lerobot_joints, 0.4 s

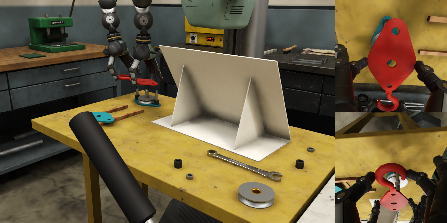R joints 103 50 -125 124 -52 4 -42, 395 -175 960, -9 26 -96, -93 -37 -1, 53, tips 0 -37 145, 23 78 145, 0 34 147, -23 78 145. L joints 95 -1 -109 112 -71 -4 44, 348 -58 961, 2 0 -100, 93 37 2, 80, tips 0 50 145, 23 -84 143, 0 -47 147, -23 -82 144. Torso joints 834. Base. Camera 864 1139 1263, -44 -84 -32, -89 46 0
{"right_j1.pos": 102.8, "right_j2.pos": 50.1, "right_j3.pos": -124.8, "right_j4.pos": 123.8, "right_j5.pos": -52.2, "right_j6.pos": 3.6, "right_j7.pos": -42.5, "right_grip.pos": 42, "right_thumb_x.pos": 0.0, "right_thumb_y.pos": -36.7, "right_thumb_z.pos": 144.9, "right_index_x.pos": 23.0, "right_index_y.pos": 77.9, "right_index_z.pos": 144.8, "right_middle_x.pos": 0.0, "right_middle_y.pos": 34.0, "right_middle_z.pos": 146.5, "right_ring_x.pos": -23.0, "right_ring_y.pos": 77.5, "right_ring_z.pos": 144.9, "left_j1.pos": 94.6, "left_j2.pos": -1.4, "left_j3.pos": -108.7, "left_j4.pos": 111.9, "left_j5.pos": -71.1, "left_j6.pos": -3.8, "left_j7.pos": 43.9, "left_grip.pos": 63, "left_thumb_x.pos": 0.0, "left_thumb_y.pos": 50.3, "left_thumb_z.pos": 144.8, "left_index_x.pos": 23.0, "left_index_y.pos": -83.6, "left_index_z.pos": 143.4, "left_middle_x.pos": 0.0, "left_middle_y.pos": -47.0, "left_middle_z.pos": 146.6, "left_ring_x.pos": -23.0, "left_ring_y.pos": -82.1, "left_ring_z.pos": 143.8, "t1.pos": 833.7, "forward.pos": 0.0, "left.pos": 0.0, "turn_left.pos": 0.0}

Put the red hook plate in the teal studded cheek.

{"right_j1.pos": 100.8, "right_j2.pos": 52.0, "right_j3.pos": -124.2, "right_j4.pos": 125.6, "right_j5.pos": -52.8, "right_j6.pos": 1.5, "right_j7.pos": -43.0, "right_grip.pos": 30, "right_thumb_x.pos": 0.0, "right_thumb_y.pos": -20.9, "right_thumb_z.pos": 141.9, "right_index_x.pos": 23.0, "right_index_y.pos": 78.6, "right_index_z.pos": 144.6, "right_middle_x.pos": 0.0, "right_middle_y.pos": 9.5, "right_middle_z.pos": 140.5, "right_ring_x.pos": -23.0, "right_ring_y.pos": 77.1, "right_ring_z.pos": 145.0, "left_j1.pos": 93.5, "left_j2.pos": -2.8, "left_j3.pos": -109.1, "left_j4.pos": 112.5, "left_j5.pos": -71.2, "left_j6.pos": -5.2, "left_j7.pos": 45.8, "left_grip.pos": 51, "left_thumb_x.pos": 0.0, "left_thumb_y.pos": 33.2, "left_thumb_z.pos": 143.8, "left_index_x.pos": 23.0, "left_index_y.pos": -88.3, "left_index_z.pos": 140.1, "left_middle_x.pos": 0.0, "left_middle_y.pos": -21.0, "left_middle_z.pos": 143.5, "left_ring_x.pos": -23.0, "left_ring_y.pos": -81.7, "left_ring_z.pos": 144.0, "t1.pos": 831.0, "forward.pos": 0.0, "left.pos": 0.0, "turn_left.pos": 0.0}
